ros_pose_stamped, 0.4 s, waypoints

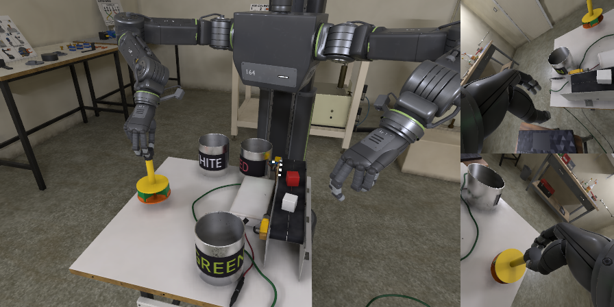R 544 -156 843, 0 0 -100, 96 28 0, 24, tips 13 19 104, 19 55 105, 5 56 105, -8 36 47, -18 35 43. L 548 340 902, 0 0 -100, -77 64 0, 44, tips 13 -11 104, 20 -68 106, 5 -68 105, -8 -34 55, -19 -34 49. Base. Camera 1010 344 1196, -77 -42 -48, -48 87 2
right_pose: {position: {x: 0.5435, y: -0.1561, z: 0.8426}, orientation: {x: 0.598, y: 0.801, z: -0.001, w: 0.000}}
right_gripper: {position: 0.0236}
right_thumb: {thumb_x: 0.0125, thumb_y: 0.0192, thumb_z: 0.1044}
right_index: {index_x: 0.0195, index_y: 0.0548, index_z: 0.1052}
right_middle: {middle_x: 0.0047, middle_y: 0.0561, middle_z: 0.1048}
right_ring: {ring_x: -0.0083, ring_y: 0.0360, ring_z: 0.0467}
right_little: {little_x: -0.0185, little_y: 0.0351, little_z: 0.0430}
left_pose: {position: {x: 0.5478, y: 0.3398, z: 0.9021}, orientation: {x: 0.422, y: -0.906, z: 0.001, w: 0.000}}
left_gripper: {position: 0.0443}
left_thumb: {thumb_x: 0.0126, thumb_y: -0.0108, thumb_z: 0.1045}
left_index: {index_x: 0.0201, index_y: -0.0679, index_z: 0.1055}
left_middle: {middle_x: 0.0052, middle_y: -0.0676, middle_z: 0.1054}
left_ring: {ring_x: -0.0085, ring_y: -0.0338, ring_z: 0.0554}
left_little: {little_x: -0.0186, little_y: -0.0337, little_z: 0.0492}
base: {forward: 0.0000, left: 0.0000, turn_left: 0.000}

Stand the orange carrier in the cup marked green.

right_pose: {position: {x: 0.5534, y: -0.1350, z: 0.8806}, orientation: {x: 0.576, y: 0.818, z: -0.002, w: 0.000}}
right_gripper: {position: 0.0088}
right_thumb: {thumb_x: 0.0156, thumb_y: 0.0514, thumb_z: 0.0923}
right_index: {index_x: 0.0173, index_y: 0.0381, index_z: 0.0992}
right_middle: {middle_x: 0.0045, middle_y: 0.0403, middle_z: 0.0980}
right_ring: {ring_x: -0.0084, ring_y: 0.0354, ring_z: 0.0469}
right_little: {little_x: -0.0182, little_y: 0.0352, little_z: 0.0430}
left_pose: {position: {x: 0.5477, y: 0.3399, z: 0.9021}, orientation: {x: 0.422, y: -0.906, z: 0.001, w: 0.000}}
left_gripper: {position: 0.0445}
left_thumb: {thumb_x: 0.0127, thumb_y: -0.0103, thumb_z: 0.1044}
left_index: {index_x: 0.0200, index_y: -0.0681, index_z: 0.1055}
left_ring: {ring_x: -0.0085, ring_y: -0.0341, ring_z: 0.0550}
left_little: {little_x: -0.0183, little_y: -0.0336, little_z: 0.0490}
